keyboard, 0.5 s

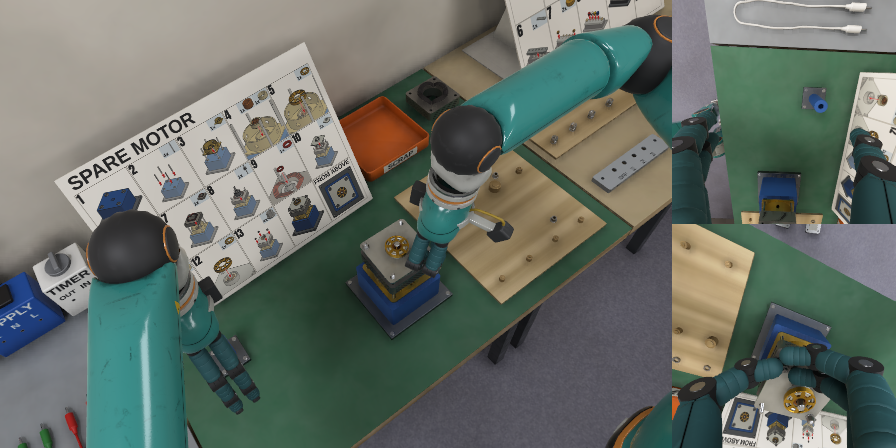R 65 652 383, -10 99 1, -49 -4 -87, 0, tips 0 -10 129, 12 5 128, -12 11 132. L -217 606 237, 0 100 0, -57 0 82, 126, tips 0 76 146, 12 -74 147, -12 -74 147. Base. Camera 778, -9 82 56, 99 11 0

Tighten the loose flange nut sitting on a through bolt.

R> a1 r1 w7 i6 q62 l1 z7 thumb 0 -2 0 index 0 6 1 middle 0 -1 -1 L> x1
